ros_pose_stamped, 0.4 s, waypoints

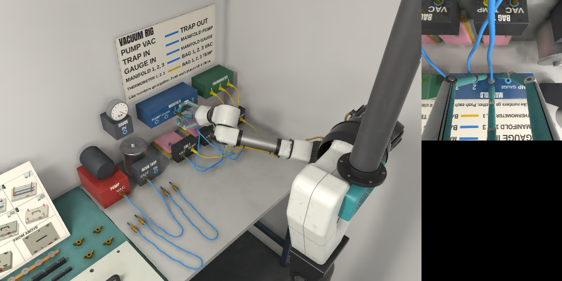R 777 -285 194, 89 -4 -45, 27 85 45, 26, tips 0 -19 200, 17 10 200, -17 10 199. Base. Camera -149 555 1101, 51 -57 -64, -74 -67 0
pose: {position: {x: 0.7774, y: -0.2853, z: 0.1941}, orientation: {x: 0.241, y: 0.816, z: 0.125, w: 0.510}}
gripper: {position: 0.0261}
thumb: {thumb_x: 0.0000, thumb_y: -0.0195, thumb_z: 0.1995}
index: {index_x: 0.0171, index_y: 0.0100, index_z: 0.1999}
middle: {middle_x: -0.0166, middle_y: 0.0096, middle_z: 0.1993}
base: {forward: 0.0000, left: 0.0000, turn_left: 0.000}

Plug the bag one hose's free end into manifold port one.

pose: {position: {x: 0.7760, y: -0.2851, z: 0.1919}, orientation: {x: 0.240, y: 0.794, z: 0.130, w: 0.543}}
index: {index_x: 0.0176, index_y: 0.0098, index_z: 0.1997}
middle: {middle_x: -0.0159, middle_y: 0.0090, middle_z: 0.1993}
base: {forward: -0.0001, left: 0.0000, turn_left: 0.000}
